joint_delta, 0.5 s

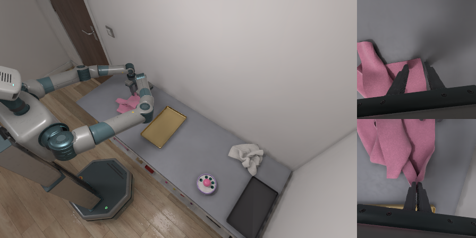R joints 76 16 -88 71 -106 81 -31, 714 -64 91, 7 0 -100, 100 -3 7, 5. L joints 68 14 -77 51 -109 84 131, 740 139 24, -7 -1 -100, 99 10 -7, 45. Torso joints 785. Base. Camera 122 -898 1283, 42 37 -83, 64 -77 -1

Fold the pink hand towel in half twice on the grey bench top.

R500500500500500500499499 L494501499500498494499500 B500500500
